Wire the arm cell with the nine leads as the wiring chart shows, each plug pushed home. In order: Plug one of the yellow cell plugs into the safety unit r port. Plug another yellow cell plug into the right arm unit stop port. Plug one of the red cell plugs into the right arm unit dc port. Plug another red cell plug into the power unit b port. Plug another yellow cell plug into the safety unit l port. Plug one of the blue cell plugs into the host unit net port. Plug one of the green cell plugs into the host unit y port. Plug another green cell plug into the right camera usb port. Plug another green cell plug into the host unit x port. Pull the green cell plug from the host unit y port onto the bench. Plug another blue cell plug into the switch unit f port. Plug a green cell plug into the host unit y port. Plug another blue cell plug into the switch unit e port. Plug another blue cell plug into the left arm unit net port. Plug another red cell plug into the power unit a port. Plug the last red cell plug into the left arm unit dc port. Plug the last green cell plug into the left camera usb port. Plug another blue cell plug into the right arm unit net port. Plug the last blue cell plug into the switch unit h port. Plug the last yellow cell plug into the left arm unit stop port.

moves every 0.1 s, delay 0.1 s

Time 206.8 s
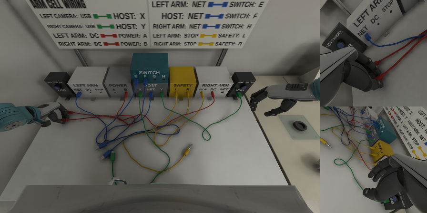C556 R590595310500600500423500564028t516525624i524568625m507569625e636537231 L385634324500600500504500400010t514470626i524444626m506445627e365546242 E500555

Lt503475490i497509495m499509494
L499502500t503473489i498510495m499510494
L500493501t503474491i498512496m499511495
L501481501500502500500t503476491
L506468503500509500500i497512495m499512494
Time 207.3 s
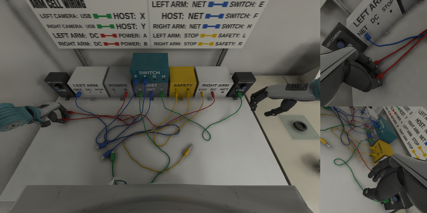C556 R590595310500600500423500564028t516525624i524568625m507569625e636537230 L385632324500600500504500400008t515466625i524444626m507444626e365545241 E500555

L512462504500517501500
L524467507500524501500
L534476510500529501500
L538486511501530501500
L539493511501530500500
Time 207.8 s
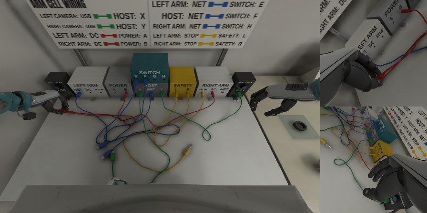C556 R590595310500600500423500564028t516525624i524568625m507569625e636537230 L394617327499600500471500404008t515466625i523444625m507444626e365542241 E500555

L538498510500530500500e506509527
L537500510500531501500
L536500510501531501500
L536501510501530500500
L536500510501530500500
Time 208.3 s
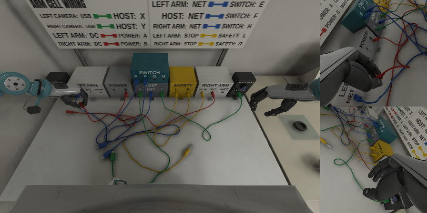C556 R590595310500600500423500564028t516525624i524568625m507569625e636537230 L414616332498600502425500434008t515466625i523444625m507444626e368548254 E500555

L537500512501530501500
L539504515501530501500
L540507519501529500500
L534513523501525500500
L525518524501519500500
